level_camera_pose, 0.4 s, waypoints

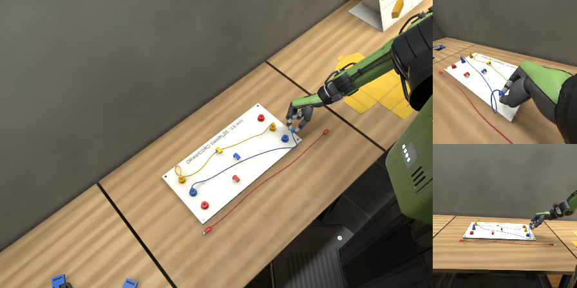R 202 1008 644, -27 79 -55, -87 4 49, 0, tips 15 37 124, 16 58 125, 7 45 63, -10 43 56. Base. Camera 1104, -6 86 50, 100 6 0
R550752411473579445413504549000t500500500i500500500m500500500r500500500 B500500500

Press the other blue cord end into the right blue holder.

R547754413459568440418501557000t502513495i503486495m500500501r500500501
